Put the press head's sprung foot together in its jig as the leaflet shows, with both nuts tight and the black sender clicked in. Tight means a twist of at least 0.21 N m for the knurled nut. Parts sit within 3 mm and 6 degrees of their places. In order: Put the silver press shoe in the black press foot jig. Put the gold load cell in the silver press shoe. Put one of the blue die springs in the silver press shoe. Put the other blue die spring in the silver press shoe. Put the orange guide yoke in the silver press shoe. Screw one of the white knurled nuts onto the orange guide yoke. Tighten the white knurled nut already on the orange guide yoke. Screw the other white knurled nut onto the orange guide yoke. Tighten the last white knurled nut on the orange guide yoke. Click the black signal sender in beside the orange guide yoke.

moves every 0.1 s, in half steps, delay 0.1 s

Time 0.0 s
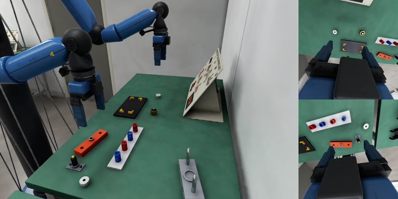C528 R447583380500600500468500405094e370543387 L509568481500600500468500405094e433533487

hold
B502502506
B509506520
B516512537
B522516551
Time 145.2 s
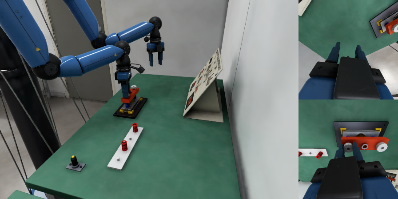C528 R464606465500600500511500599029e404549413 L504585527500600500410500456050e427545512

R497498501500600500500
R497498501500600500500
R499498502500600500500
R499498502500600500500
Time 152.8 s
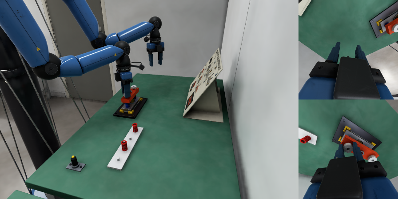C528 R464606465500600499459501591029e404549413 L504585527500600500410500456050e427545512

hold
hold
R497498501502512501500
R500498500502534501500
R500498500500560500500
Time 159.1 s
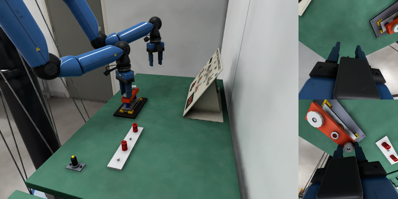C528 R464606465500600500571500429039e404549413 L504585527500600500410500456050e427545512

R503500499500400500500
R500500500500400500500
R499500502500400500500
R499500502500400500500
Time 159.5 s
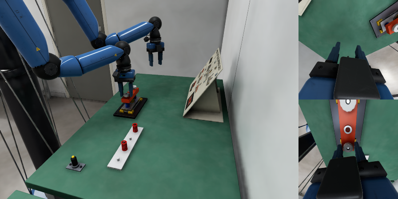C528 R464606465500600500599500489039e404549413 L504585527500600500410500456050e427545512

R499498502500400500500
R500498500500400500500
R500500500500400500500
R498500499500400500500
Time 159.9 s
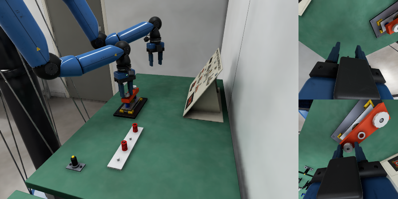C528 R464606465500600500579500562039e404549413 L504585527500600500410500456050e427545512

R498500499500398500500
R498500499500400500500
R500498500500400500500
R500498500500416500500
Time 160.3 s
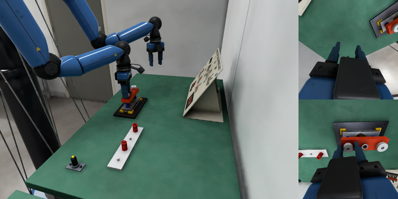C528 R464606465500600500503500600039e404549413 L504585527500600500410500456050e427545512

R500502500500446500500
R498504499500474500500
hold
R500498500501498498500
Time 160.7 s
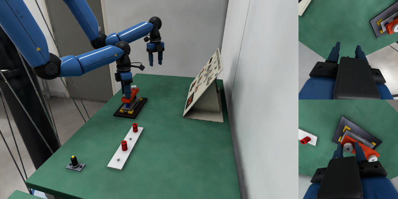C528 R464606465500600500459500591039e404549413 L504585527500600500410500456050e427545512

hold
R500500500
R500500500500500500461
hold
hold
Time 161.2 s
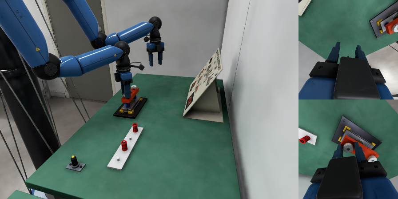C528 R464606465501600500458500591039e403549413 L504585527500600500410500456050e427545512

hold
hold
hold
R500500500500514500500
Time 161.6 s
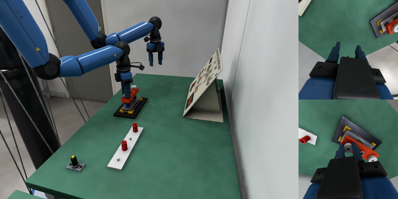C528 R464606465501600500458501591027e404549413 L504585527500600500410500456050e427545512

R498500499500536500500
R498500499500560500500
R498500499500582500500
R497500501500596500500
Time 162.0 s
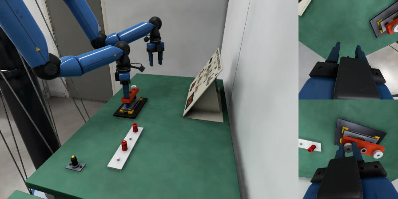C528 R464606465501600500492500600027e404549413 L504586527500600500410500456050e427545512

R497500501502600501500
R497500501502598501500
R499500502500598500500
R500500500500600500500
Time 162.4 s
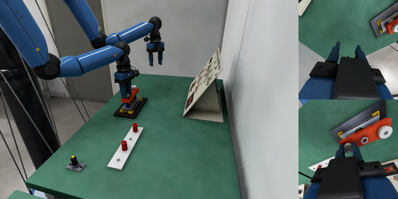C528 R464606465500600500555500583027e403549413 L504585527500600500410500456050e427545512

R500500500500600500500
R499500497500600500500
R499500497500600500500
R499500497500600500500
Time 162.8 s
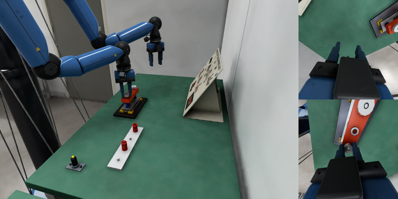C528 R464606465500600500598500521027e404549413 L504586527500600500410500456050e427545512

R499500497500600500500
R499500497500600500500
R497500497500600500500
R497500497500600500500
